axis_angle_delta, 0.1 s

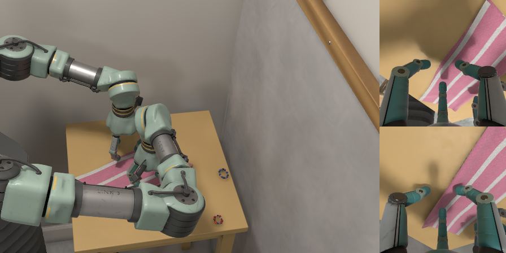R 462 -291 38, 0 0 -100, 37 93 0, 57, tips 0 -37 147, 32 18 147, -32 18 147. L 517 -152 38, 0 0 -100, 62 -78 0, 56, tips 0 36 147, 31 -18 147, -31 -18 146. Camera -313 -823 1204, 62 34 -71, 54 -84 7

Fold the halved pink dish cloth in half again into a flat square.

right position: 0.0 0.0 -0.7; gripper: 5.7; thumb: 0.0 0.0 0.0; index: 0.0 0.0 0.0; middle: 0.0 0.0 0.0
left position: -0.1 0.0 -0.7; thumb: 0.0 0.0 0.0; index: 0.0 0.0 0.0; middle: 0.0 0.0 0.0
